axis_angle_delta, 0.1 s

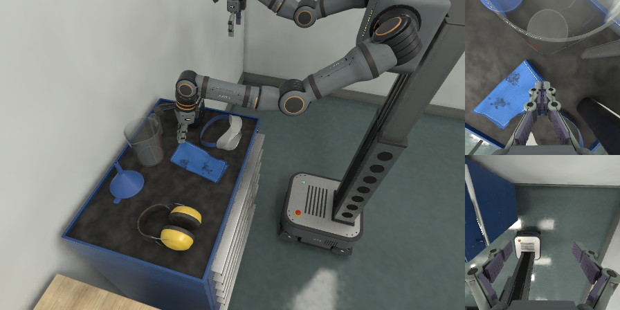R 641 -216 1140, 0 0 -100, 0 -100 0, 106. L 667 389 1031, 19 14 -97, 60 -80 0, 1. Camera 284 1013 1789, 18 -61 -77, -96 -29 0

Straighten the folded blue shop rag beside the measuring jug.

right position: 0.0 0.0 0.0
left position: 0.6 -1.4 -3.2; rotation: 0.14 -0.97 -0.19 0.3; gripper: 0.0
